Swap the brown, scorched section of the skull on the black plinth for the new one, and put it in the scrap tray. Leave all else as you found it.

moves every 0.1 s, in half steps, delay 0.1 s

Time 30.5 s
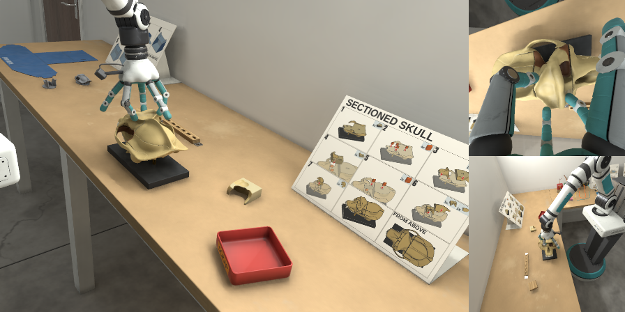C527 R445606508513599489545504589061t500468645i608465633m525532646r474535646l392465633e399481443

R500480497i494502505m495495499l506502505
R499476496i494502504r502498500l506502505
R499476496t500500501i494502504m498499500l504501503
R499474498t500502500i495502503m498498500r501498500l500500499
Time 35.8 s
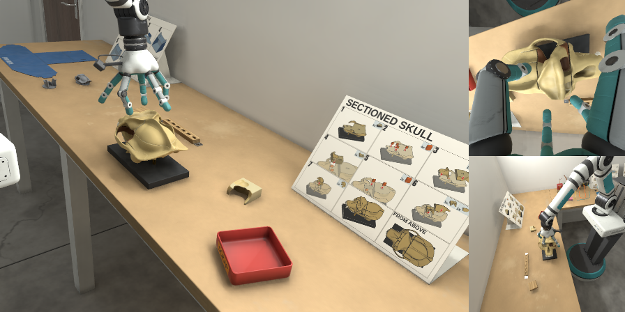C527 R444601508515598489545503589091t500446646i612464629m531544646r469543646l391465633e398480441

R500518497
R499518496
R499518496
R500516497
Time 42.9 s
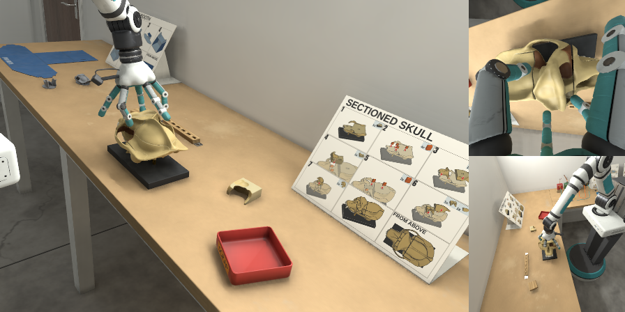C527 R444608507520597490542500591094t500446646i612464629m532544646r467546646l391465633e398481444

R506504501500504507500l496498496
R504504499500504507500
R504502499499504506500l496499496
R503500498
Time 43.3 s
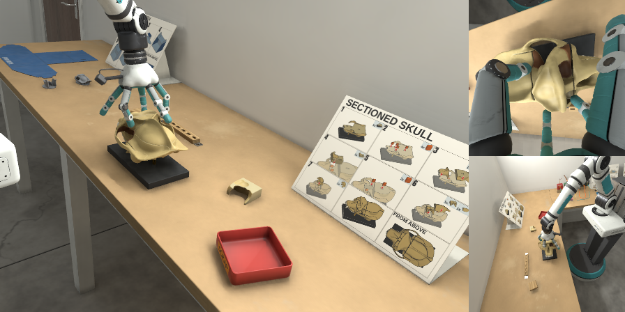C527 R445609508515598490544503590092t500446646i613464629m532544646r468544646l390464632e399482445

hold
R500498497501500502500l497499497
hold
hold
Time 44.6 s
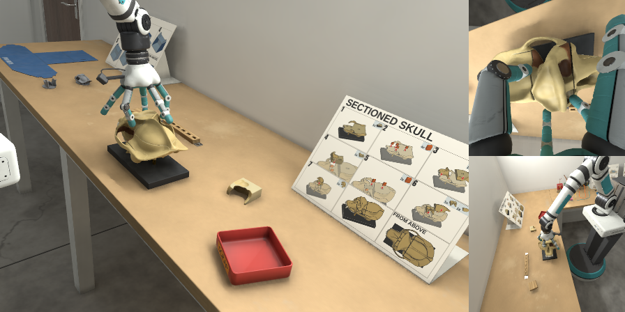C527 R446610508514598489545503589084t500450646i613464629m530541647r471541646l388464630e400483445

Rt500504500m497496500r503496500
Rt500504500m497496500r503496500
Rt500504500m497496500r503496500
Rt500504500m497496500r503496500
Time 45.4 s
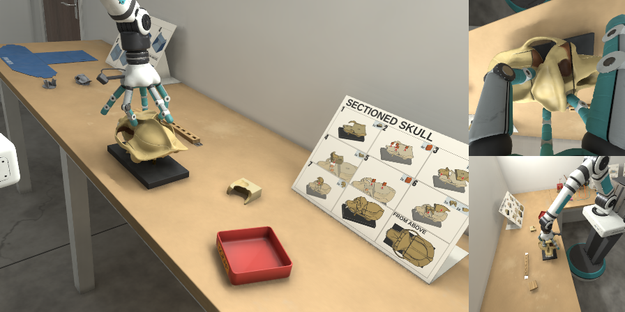C527 R446609508514598489545503589074t500456646i613464629m527537647r473537647l388463630e400483445

R500488497t500508498m494492498l507502506
R500486497t500508498i494502505m494493498r506493498l507503506
R500486497t500508498i494502505l506502505
R500486497i494502505l506502505
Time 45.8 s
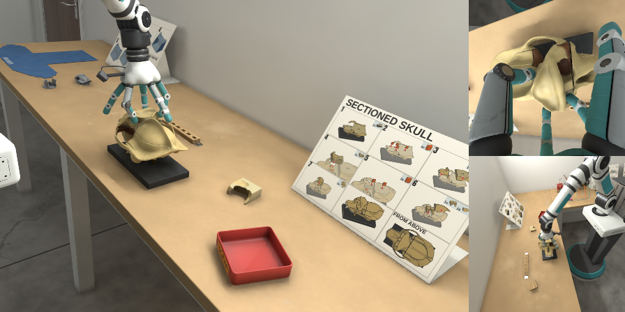C527 R446607509514598489545503589071t500457646i606466635m526535647r474535647l394466635e400482444

R500484497i494502504m494495498r507493498l506502504
R500482497i494502504l504501503
R500478497i493502504
R499474498i493502504l503501502
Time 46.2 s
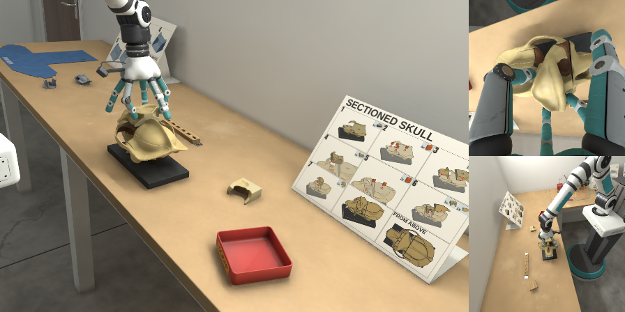C527 R446604509514598489545503589071t500457646i598468641m526535646r474535647l400467640e399481443

R499470498i494502503l501500500
R497470500498502501500i495502503m493495498
R497474500i496502502l501500501
R499480498500500500500i497501502l504502503
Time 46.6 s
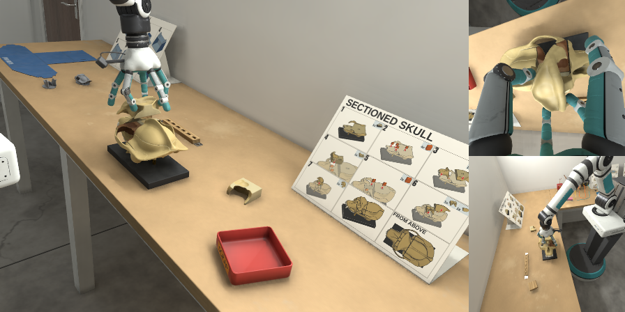C527 R445598509513598489546504589071t500457646i591471644m526535646r474535647l401468640e398479441

R500488497
Rl499500499
hold
hold
R491498504500504500500
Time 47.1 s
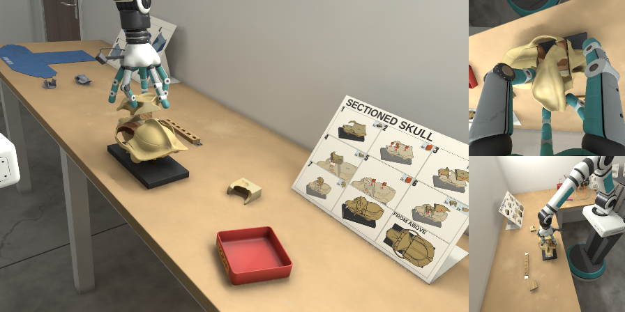C527 R445597509514598489545504589071t500457646i590471645m526535646r474535647l406470644e397479440

R478498514500510500500
R463498524501516502500
R452496536501522502500
R440496544501528502500
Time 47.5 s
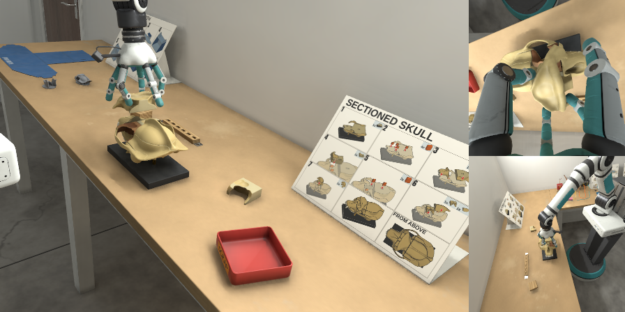C527 R439597514512599488553504585071t500457646i590471645m526535646r474535647l405469643e395480444

R431498551501532502500
R427498553501534502500i501500499m492496498r507494498
R427500553500534500500
R427500553500534500500
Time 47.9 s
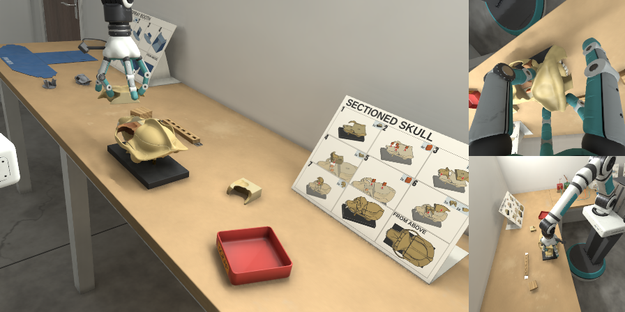C527 R426597524509599486570504571071t500457646i590471645m526535646r474535647l405469643e393483449

R427504553501534502500i499500500
R431516551501532502500
R436532547500530500500
R447554536500524500500
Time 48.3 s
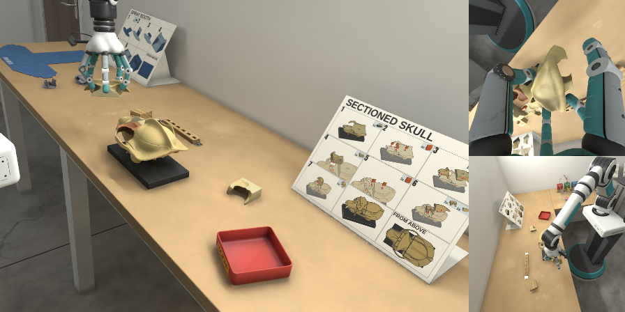C527 R411598536505599484586504551071t500457646i589471645m526535646r473535647l405469643e389489458

R463572524500516500500
R481584511501508502500
R492586503501504502500
R497578500
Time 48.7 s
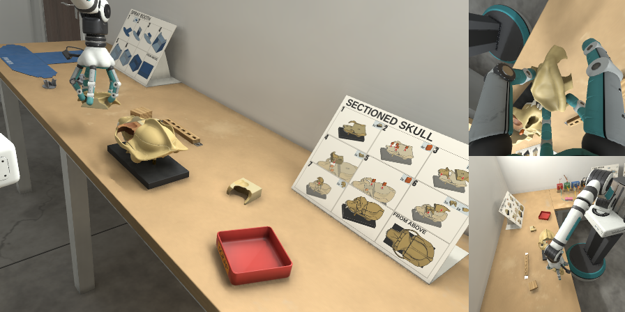C527 R402616543503598482592505539071t500457646i589471645m526535646r473535647l405469643e387501469

R499568498
R499558498r508494497
R500548497
R500538497
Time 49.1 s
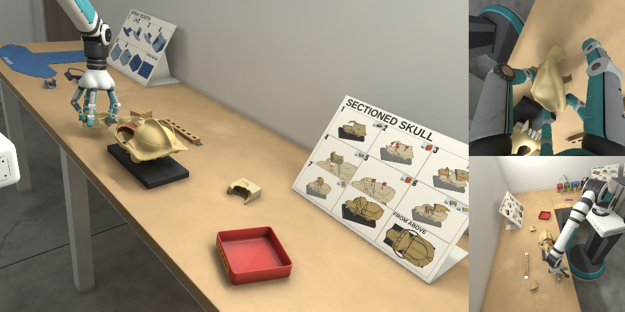C527 R401631543502598482592505539071t500457646i589471645m526535646r473535647l405469643e388508474

R499532496
R500522497
R500512497
R500504497
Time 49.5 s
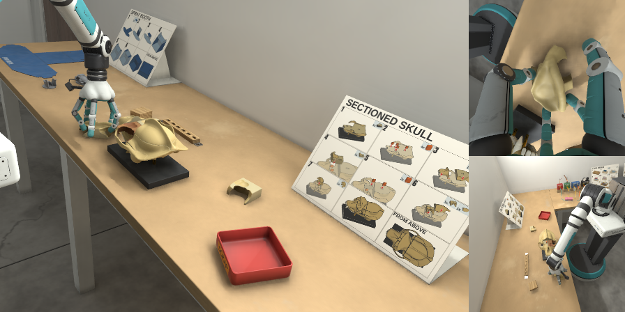C527 R401638543502598482592505539071t500457646i589471645m526535646r473535646l405469643e388511476

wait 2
Rt500504499m496498499r505497499l497499498
Rt500499500m500499500r500499500l499500500
Rm500501500r500501500
Rt500499500m500501500r500501500
Rt500499500m500501500r500501500
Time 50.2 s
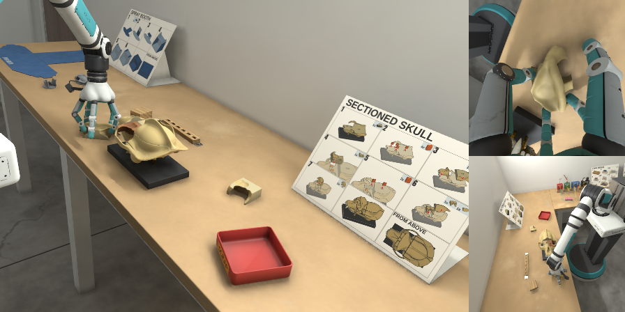C527 R401638543502598482592505539074t500456646i589471645m527536646r472537646l405469643e388511476

Rt500498500i502499499m501502500r500501500
Rt500494500i506498497m503505500r497504500l496498497
Rt500491500i513496493m505508500r495509500l490496493
Ri513496492m504506500r496507500l487496491
Rt500496501i513496491r498504500l488496491
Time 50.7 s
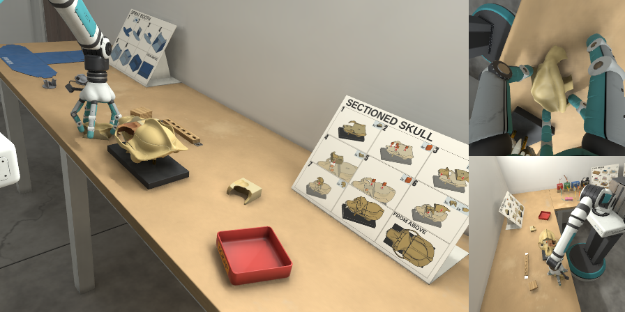C527 R401638543502598482592505539089t500448646i599468640m531542646r468543647l397466637e388511476

Ri511496491l492497493
Ri508497493l496499496
Ri506498496l496499496
hold
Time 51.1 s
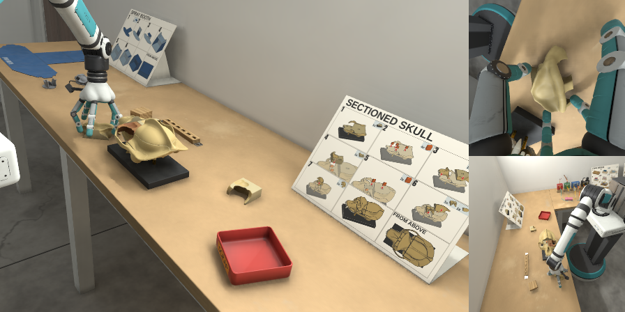C527 R401638543502598482592505539091t500446647i610464631m532543646r468544646l390464631e388511476

Ri502499498
Ri501500499
hold
R500490497
R500476497
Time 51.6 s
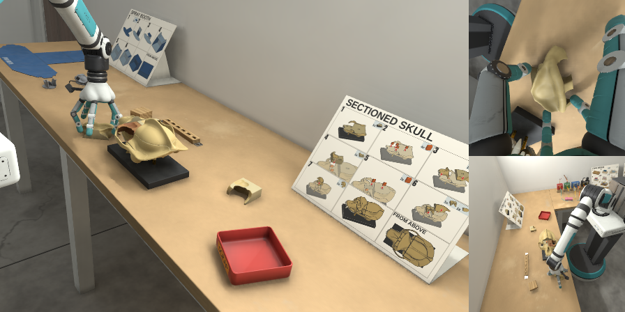C527 R401638543502598482592505539091t500446647i612463629m532543646r468544646l387464629e388511476

R500462497
R499450496
R502434496
R502418496500498500500
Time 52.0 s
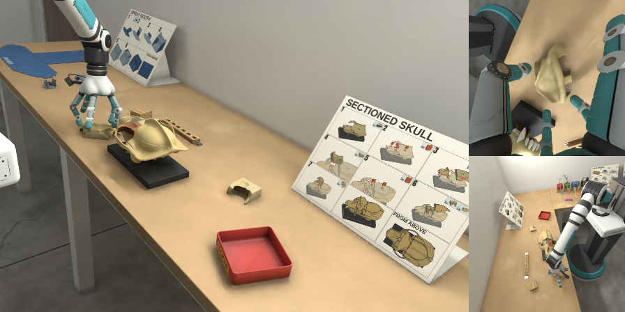C527 R401631543502598483592505539091t500446647i613463629m532543646r468544646l387464629e388507474

R502404493500496500500
R504394492501492502500
R511394487500484503500
R517406480501474504500
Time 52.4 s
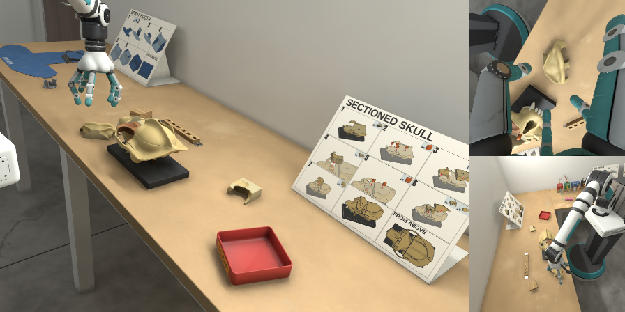C527 R402611542503599484591504542091t500446647i613463629m532543646r468544646l387464629e387497466

R524430472502462506500
R530460466503452508500
R536484461503446508500
R541494458505440506500
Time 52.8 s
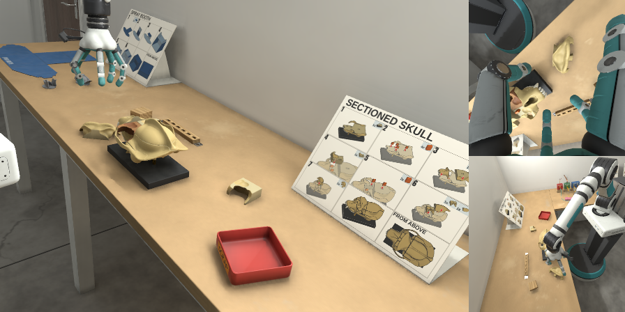C527 R408596536503599487572507569091t500446647i613464629m532543646r468544646l387464629e388486455

R541498455505436506500
R540498453505434506500
R543498454504432505500
R543496454504432505500
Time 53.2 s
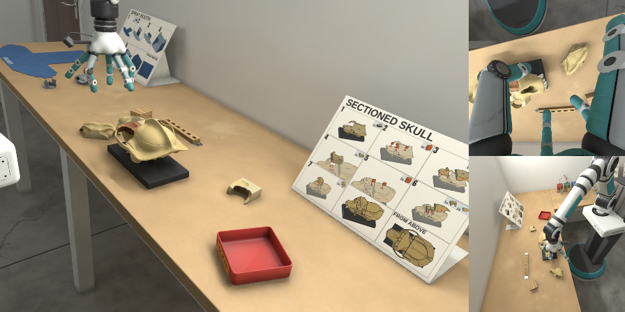C527 R417596527503600492531507595091t500446647i613464629m532543646r468544646l387464629e390481447

R543498454505432504500
R543498454505434504500
R540498453504434502500
R540498456504436499500
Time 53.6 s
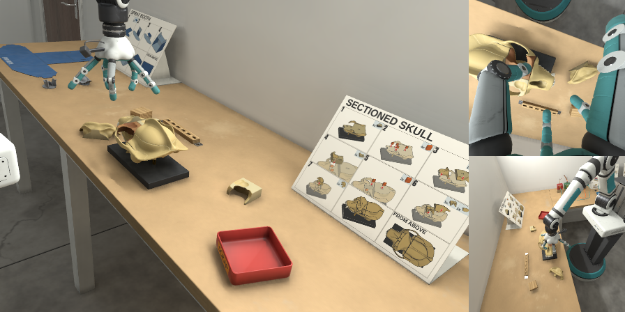C527 R426596518503600497481504598091t500446647i613464629m532543646r468544646l387464629e393477439

R536498458504440499500
R534498462504446499500
R529500469503454498500
R524502472502460499500
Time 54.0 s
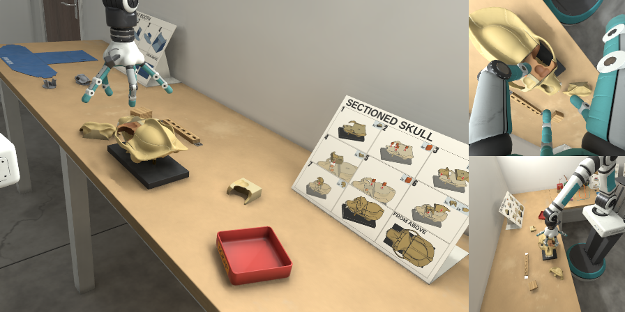C527 R434596510503600502441500581091t500446647i613464629m532543646r468544646l387464629e394475433

R521506475502468499500
R516510478502474499500
R511514485502480499500
R507516490502488499500
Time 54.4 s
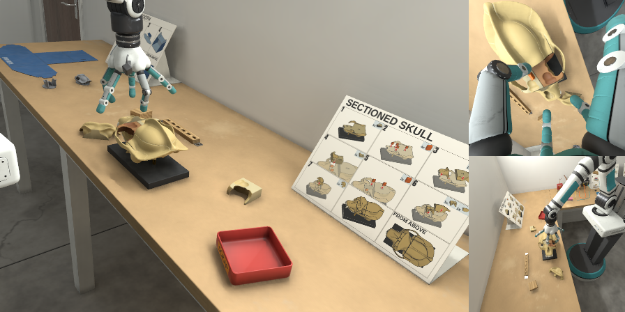C527 R438598505503600504424500565091t500446647i613464629m532543646r468544646l387464629e395475432

R505514494500494500500
R502506496
R500502497
hold
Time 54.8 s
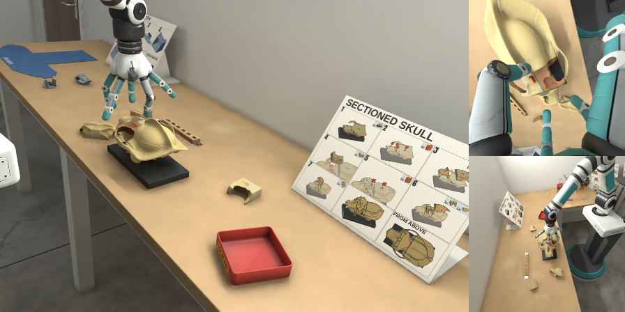C527 R439601505503600504421500561091t500446647i613464629m532543646r468544646l387464629e396475433

hold
hold
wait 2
R495502496504500502500t500504500m498497500r502497500
R490508497510500503500t500507500m496494500r504494500
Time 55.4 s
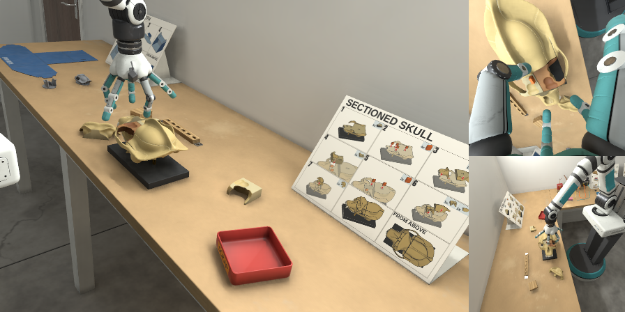C527 R438601505503600505421499561091t500447647i613464629m531543646r468544646l387464629e396475433

R482516499515500507500t500510500m494492500r506492500
R474524499519500509500t500511500m493491500r507491500
R470528500521502512500t500511500m493491500r507491500
R470528500523502511500t500511500m493490500r507490500
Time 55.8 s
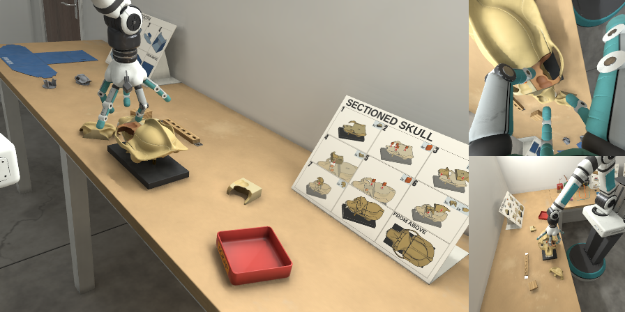C527 R433606506497598518422486561066t500460647i613464629m524534647r475534647l387464629e396475431

R476530498519500509500t500511500m493490500r507490500
R483530497515500507500t500511500m493490500r507490500
R492526499t500506500m494492500r507491500
R498520497t500506500m497496500r503496500
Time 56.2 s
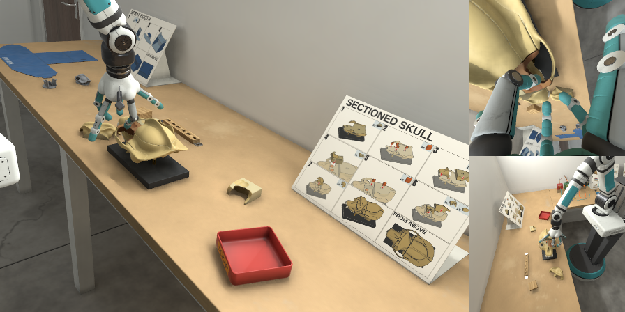C527 R429613506493596528423477559039t500473647i613464629m516522647r483523647l387464629e397476433

R499516498501500502500t500502499
R500516497t500506497i498501502m498497498r502497498l502500502
R500514497t500501500i501500500m499498500r501498500l500499500
R500510497m499499500l500499500
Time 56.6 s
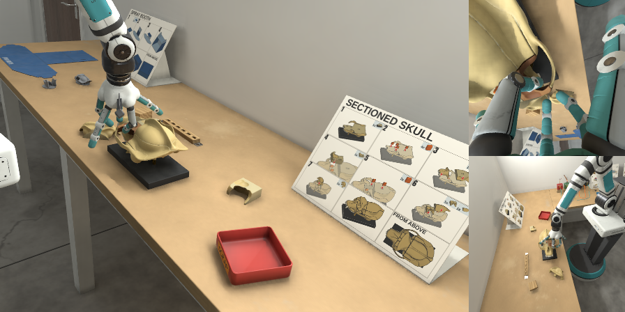C527 R429617506492596528423476559031t500477645i612464630m514519646r486520646l388463630e399477435

Rl499500499
R500500497
R500500497
hold
hold
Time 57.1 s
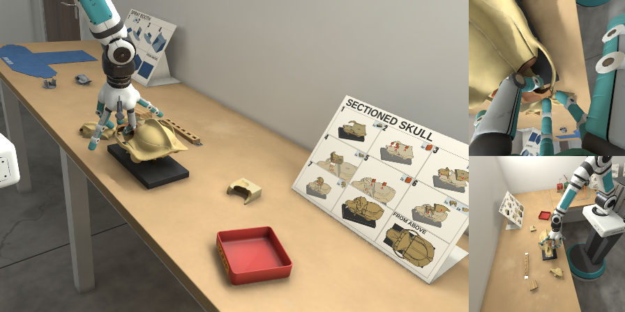C527 R429618506492596528423476559032t500476647i613463629m514520646r486519647l387463629e400478436

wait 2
R498498497t500504500m498497500r503497500
R498498497500502500500t500506500m497496500r503496500
Rt500506500r503496500
Rt500506500m497496500r503495500
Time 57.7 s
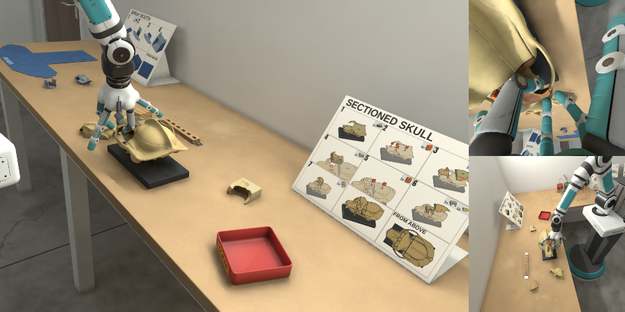C527 R428618506492596528424476560025t500480647i613464629m512517647r488517647l387463629e399478436

Rt500506500m497496500r504495500
Rt500506499m497496500r501499499
Rt500506500m497496500r500500499
Rt500501500m497496500
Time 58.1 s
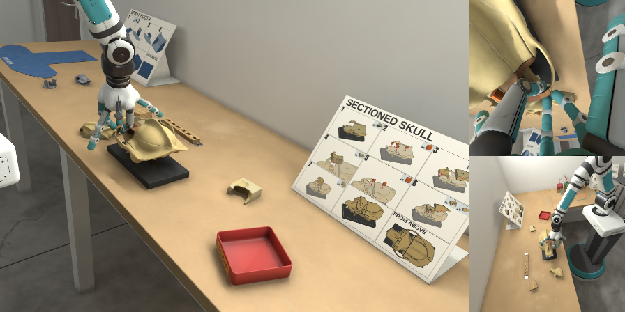C527 R428618506492596528424476560015t500486647i613463629m509513647r490515647l387463629e399477436

Rt500501499m499499499r501498499
Rt500505496i498500502m498496497r503494497l502501502
Rt500510494i494502505m496493495r505492496l506502505
Rt500511494m495492495r506491495
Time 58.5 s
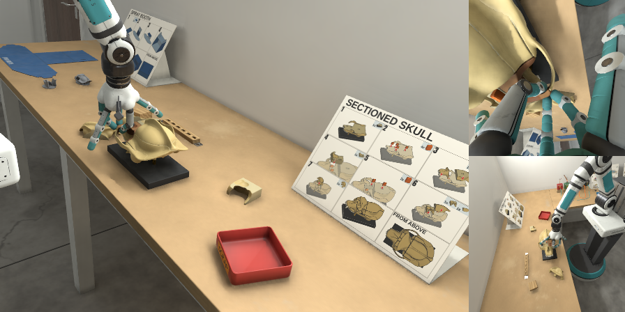C527 R428618506492596528424476560013t500488646i612464630m508511646r490515647l389464630e399478436

R499496496i494502505l506502505
R499494496502500499500t500511494i494502505m495492495r504491495l506502505
R500490497i494502505m495491495r503491496l506502505
R500488497502500499500t500511493i494502504r502492496l506502504
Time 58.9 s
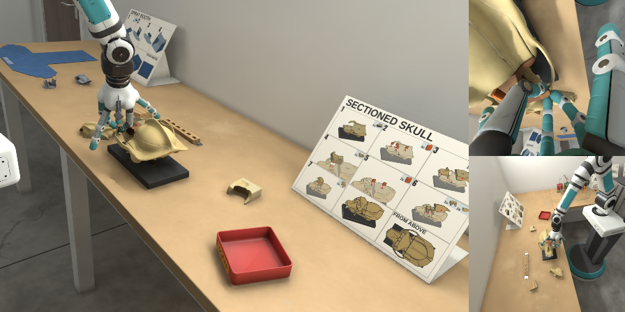C527 R428617506492595529423476560010t500489646i605466636m508511646r493513645l395466636e399477435

R500488497i494502504r501493497l506502504
R500488497502500499500i493502504l507502504
R500486497i493502504l507502504
R499486496500500497500i493502504l507502504
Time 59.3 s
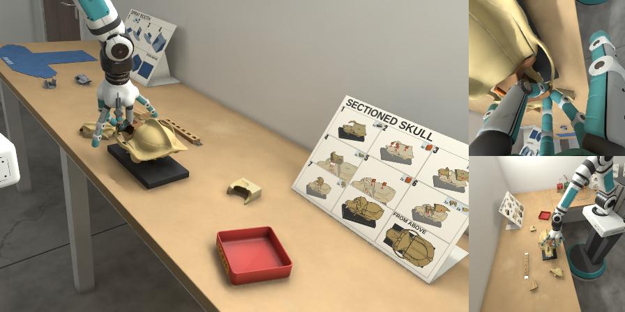C527 R428614506493595530423476559009t500489646i596469642m507511646r493512645l404469641e398476433

R499482496i494502503m496490494l507502503
R500476497502500499500
R500474497
R499474496
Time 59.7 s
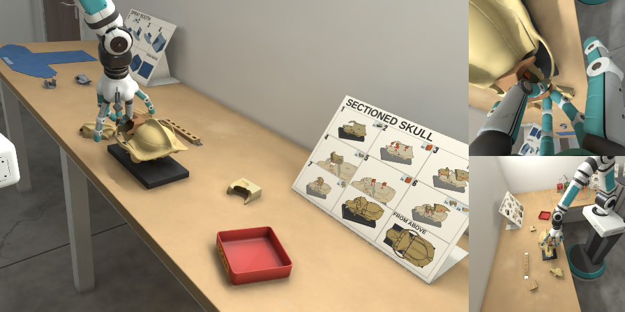C527 R428610506494595530423476559009t500489646i591471644m507511646r492512645l411471644e396474430

R499472496t500512493i498500501m497490494l500500501
R499472496
R499468498
R499466498
